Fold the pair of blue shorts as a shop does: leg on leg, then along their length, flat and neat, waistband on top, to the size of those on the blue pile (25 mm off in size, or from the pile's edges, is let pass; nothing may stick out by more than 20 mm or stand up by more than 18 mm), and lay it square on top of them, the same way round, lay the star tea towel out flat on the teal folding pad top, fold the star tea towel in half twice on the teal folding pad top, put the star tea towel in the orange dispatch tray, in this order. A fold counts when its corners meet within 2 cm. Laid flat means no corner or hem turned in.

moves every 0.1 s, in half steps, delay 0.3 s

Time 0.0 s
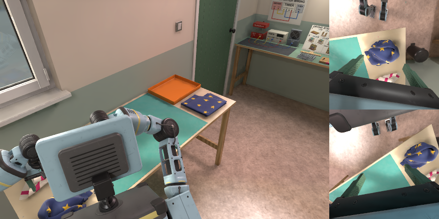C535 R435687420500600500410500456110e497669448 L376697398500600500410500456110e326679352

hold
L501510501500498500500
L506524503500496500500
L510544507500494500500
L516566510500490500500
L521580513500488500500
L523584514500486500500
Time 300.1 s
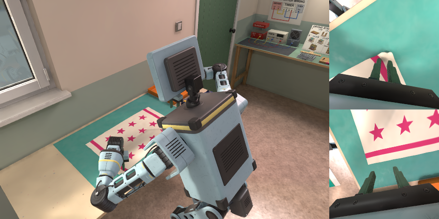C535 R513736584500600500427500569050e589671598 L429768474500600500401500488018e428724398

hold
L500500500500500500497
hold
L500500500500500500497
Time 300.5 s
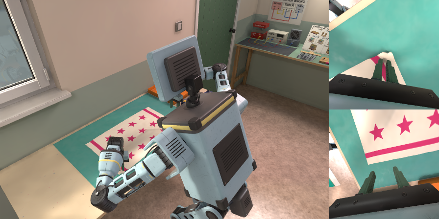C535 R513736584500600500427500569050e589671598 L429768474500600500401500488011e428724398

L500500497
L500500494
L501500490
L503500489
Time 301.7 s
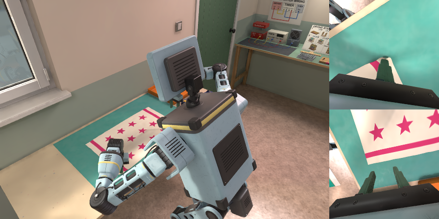C535 R513736584500600500427500569050e589671598 L430768470500600500401500488000e429722394

L503500489
L503500491
L500500494
L500500497
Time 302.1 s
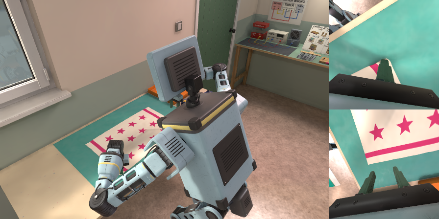C535 R513736584500600500427500569050e589671598 L430768468500600500401500488000e429721391

hold
hold
hold
L500504500
L500506500
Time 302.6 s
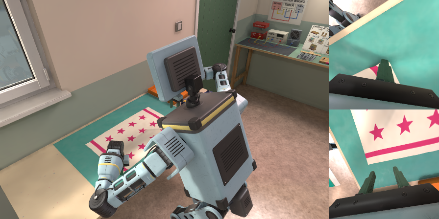C535 R513736584500600500427500569050e589671598 L431768467500600500401500488000e430720390

L500508500
L500508500
L500510500
L500510500
L500510500500500500500
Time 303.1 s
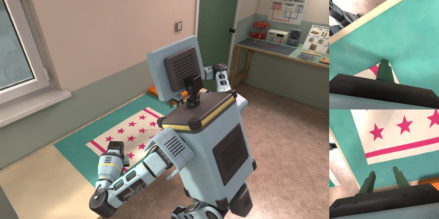C535 R513736584500600500427500569050e589671598 L431769467500600500401500488000e430720390

hold
L500508500
hold
hold
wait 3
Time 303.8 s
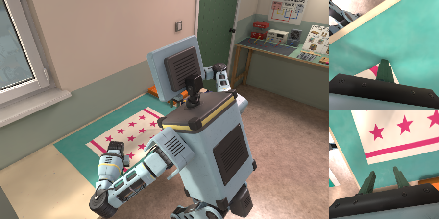C535 R513736584499600500427499569050e589671598 L431769467500600500401500488000e430720390

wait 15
L497502500
L497500500
L497494500
L499486501
L501482507
L502482513
L500484514
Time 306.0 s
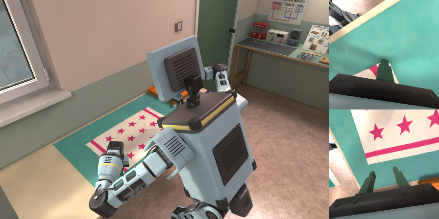C535 R513736584500600500427500569050e589671598 L430769467500600500401500488000e430720390

L500484514
L500486511
L499492507
hold
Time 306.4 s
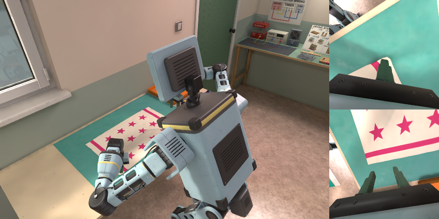C535 R513736584500600500427500569050e589671598 L430765469500600500401500488000e429720392

hold
L500500500
hold
L500500500500500500507
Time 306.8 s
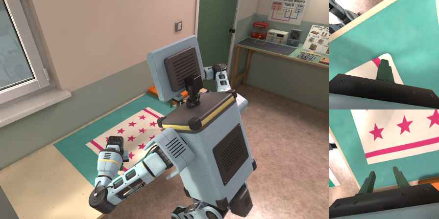C535 R513736584500600500427500569050e589671598 L430763470500600500401500488000e428721394

L500500500500496500500
L501500501500488500504
L501502501500478500500
L501502501500470500504
L501502501500466500500
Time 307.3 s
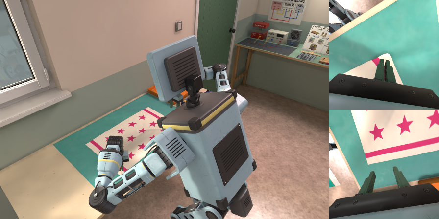C535 R513736584500600500427500569050e589671598 L430763470500600500401500486007e428721394

L501502501500466500503
L500504503500466500500
L500504503500466500503e499498501
L501502501500468500500
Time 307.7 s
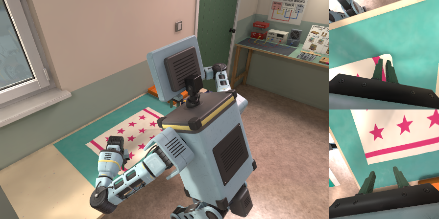C535 R513736584500600500427500569050e589671598 L431763471500600500407500464014e429722395

L500502500500470500500
L503512497500480500500
L504520496
L503518497
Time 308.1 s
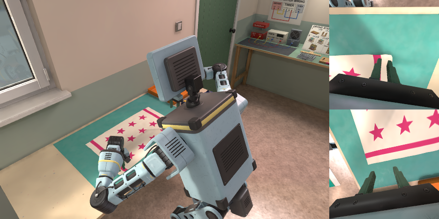C535 R513736584500600500427500569050e589671598 L431764471500600500418500442016e429723395

L501514499
hold
hold
L500500500
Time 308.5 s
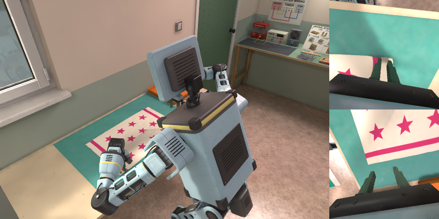C535 R513736584500600500427500569050e589671598 L431767471500600500422500437016e430724394

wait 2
L500504500
L500508500
L500510500
L500510500
L500510500
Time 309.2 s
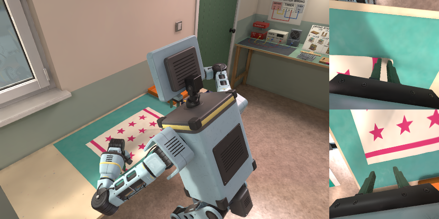C535 R513736584500600500427500569050e589671598 L431768470500600500422500438016e430724394

L500512500
hold
hold
hold
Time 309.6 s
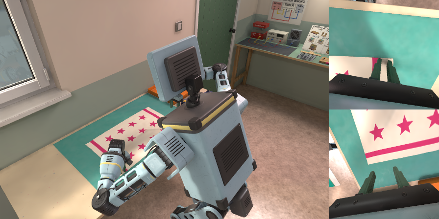C535 R513736584499600500427499569050e589671598 L431769471500600500422500438016e431725394

L500510500
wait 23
L500500500
L500498500500500500505
L499490501500504500500
L494480503500510500505
L493476507500518500500
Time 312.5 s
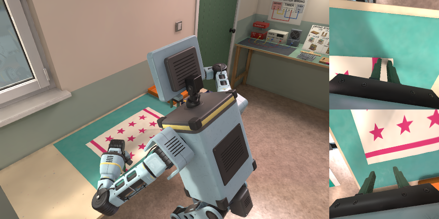C535 R513736584500600500427500569050e589671598 L431769470500600500422500438016e430725394

L490480510500524500505
L489482511499528499500
L490482510499528499500
L492486509500522500500
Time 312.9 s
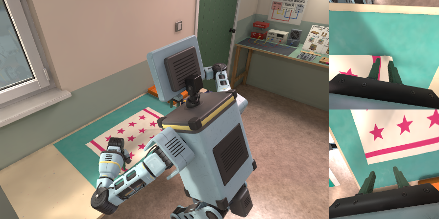C535 R513736584500600500427499569050e589671598 L430765471500600500417500443023e429723395

L494492506500514500500e492486506
L497496503
L499498501500502500505
hold
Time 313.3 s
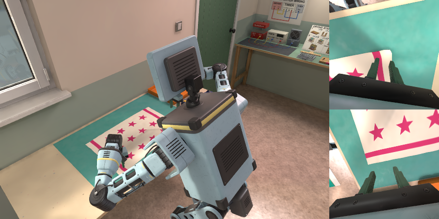C535 R513736584500600500427500569050e589671598 L428762473500600500408500460028e427722398

L500500500500500500497
hold
hold
R501502499 L503498500500506500500
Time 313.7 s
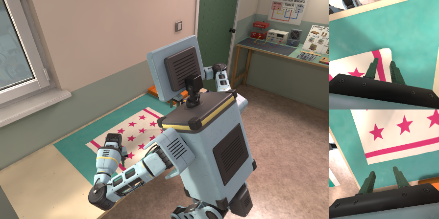C535 R513736584500600500427500569050e589671598 L428761474500600500407500463033e427721398

R504506493 L503494500500512500503
R510512487499500499500 L504490499500522500500
R511516483 L507486499500530500500
R511518480 L508484497500534500500
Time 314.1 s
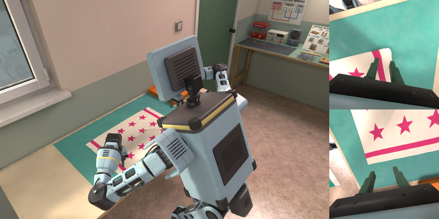C535 R513736584500600500427499569050e589671598 L428761474500600500406500465030e427720398

R510516482500500500503 L508484497500534500504
R510516482 L510486499500534500500
R510516482500500500495 L508486500500534500503e490482501
R511518483 L510486499500534500500
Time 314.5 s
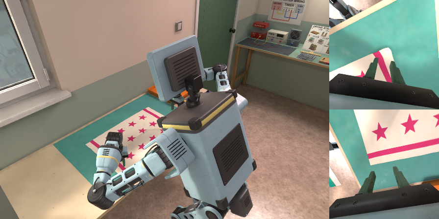C535 R515740581500600500427500569050e589672598 L429758474500600500401500484033e426719398

R511520483 L508484497500534500500
R511518480 L508488497500534500500
R511518477 L508494497500534500503
R511516477 L508498497500534500500
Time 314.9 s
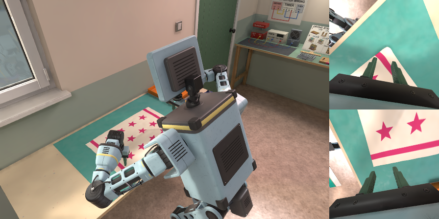C535 R517743577500600500427500569048e590674598 L431755473500600500400500509040e424716398

R510516479 L508496497500534500500
R510516482 L508496500500534500500
R510516482500498500503 L508496500500534500503
R510516482e497500500 L508496500500534500500
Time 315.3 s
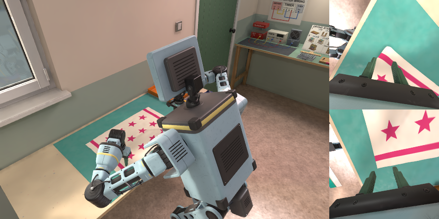C535 R520747572500600500427500569048e591675599 L433753473500600500406500535043e424715398

R510516482500500500497 L507498499500532500500
R508512486 L504498499500526500500
R507508490 L504498499500518500500
R503504494
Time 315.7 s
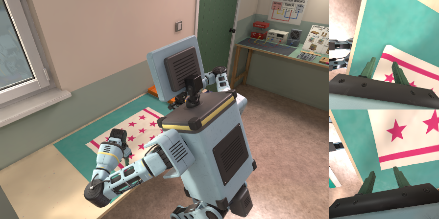C535 R522750569500600500427500568051e591677599 L435752473500600500418500557046e423714398

hold
hold
hold
hold
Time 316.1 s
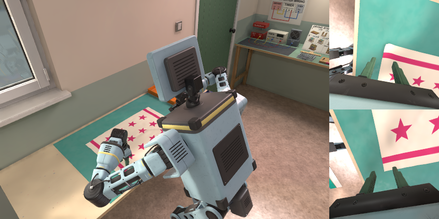C535 R523752566500600500427500568046e590677599 L436752472500600500427500568046e423713398

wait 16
R503508500 L500506500
R503516500 L500514500
R503526500 L500526497
R501532499 L500534497
R501536499 L501538496
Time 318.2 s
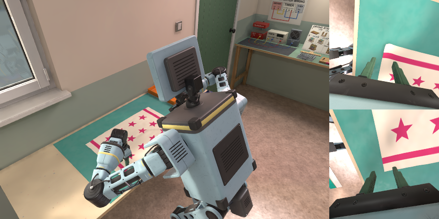C535 R524753566500600500427500568046e590677599 L436753472500600500427500568046e423714398

R503536500 L504538496500502500500
R501538499 L503538497
R501538496500502500500 L503538497
R501530496 L501532499
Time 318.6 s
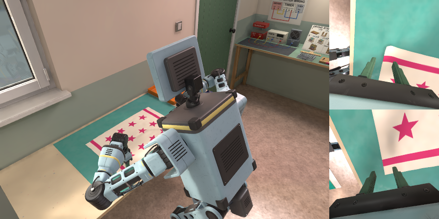C535 R524760566500600500427500568046e590681599 L436760472500600500427500568046e425716396

R501518499 L500520500
R501508499 L500510500
hold
L499500499
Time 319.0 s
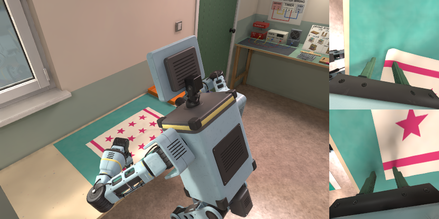C535 R524767565501600500427501569046e588684599 L437768471500600500427500569046e426718395

hold
hold
hold
hold
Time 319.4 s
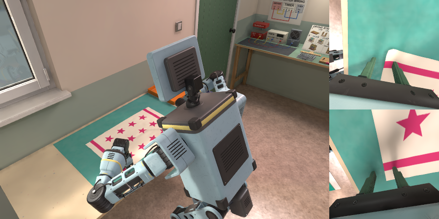C535 R525768565500600500427500569046e588685599 L436768471500600500427500569046e427718395

R500502500 L500502500
R500504500 L500504500
R500506500 L500506500
hold
R500504500 L501504501
R500504500 L501504501
R500506500 L500504500
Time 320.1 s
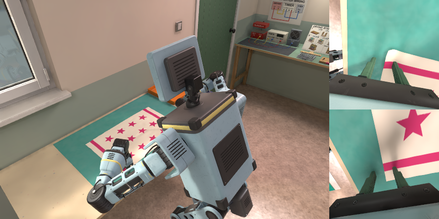C535 R525769565500600500427500569046e588685599 L436769471500600500427500569046e427718395

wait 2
R500504500499500499496 L500506500499500499496
R499504501 L499504501
R496504504 L497504503
R496504504500500500496 L496504504499500499496
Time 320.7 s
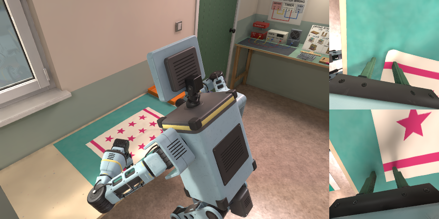C535 R525769565500600500427500569046e588686599 L436769471499600500427499569046e427718395

R496504504 L496504504
R496504504499500499496 L496504504500500500496
R496504504 L496504504
R496504504500500500496 L496504504500500500496
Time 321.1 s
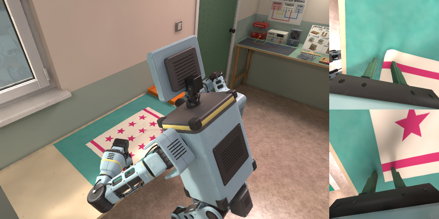C535 R524769566500600500427500569038e587686599 L436769472500600500427500569038e427719395

R494504506 L493504504
R496502504499500499496 L494504503499500499496
R496502504 L496504504
R496504504500500500496 L496504504500500500496
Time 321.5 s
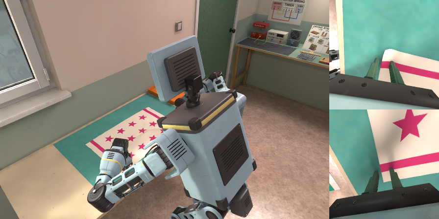C535 R523769567500600500427500569029e587686599 L435769472499600500427499569029e426719396

R496504504 L494504503
R496504504500500500496 L494504503500500500496
R494504506 L494504506
R496504507500500500496 L494504506499500499496
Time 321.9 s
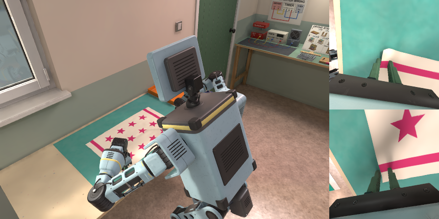C535 R522769567500600500427500569021e586686599 L434769473500600500427500568021e426719397

hold
R499504501500500500496 L497504500500500500496
R499504501
R499504501499500499497 L500504500499500501497
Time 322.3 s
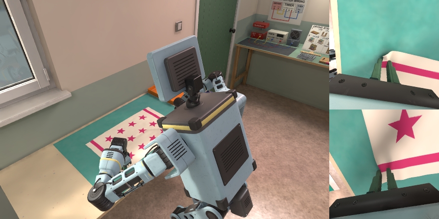C535 R521769568500600500427500569014e586686599 L433769474500600500427500569015e426719397

hold
L500504500499500499503
hold
R500500500 L500500500500500500500
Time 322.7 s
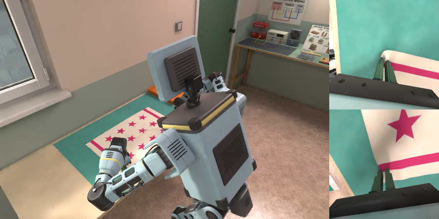C535 R521769569500600500427500569007e586686599 L433769474499600500427499569006e426719398

hold
hold
hold
hold
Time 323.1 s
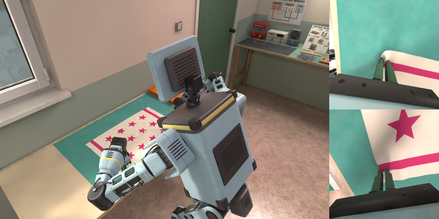C535 R521769568500600500427501569007e586686599 L433769474500600500427500569007e426719398

hold
R500504500 L500504500
R500506500501498501500 L500506500
L500506500
R499506501500500500500
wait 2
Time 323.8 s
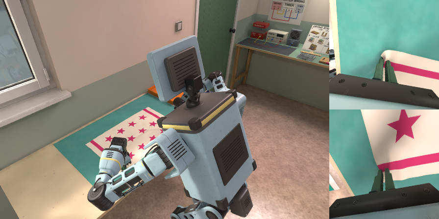C535 R521769568500600500427500568007e586686599 L433769474499600500427499569007e426719398

hold
R500504500500500500497 L500506500500500500497
L500504500
L500504500499500499503
R500504500500500500506
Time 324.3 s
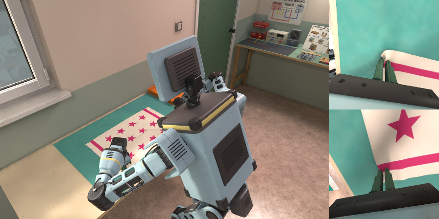C535 R521769569500600500427500568007e586686599 L433769474499600500427499569007e426720398

L500506500500500500497
R500506500500500500497
hold
R500504500 L501504499499500499506
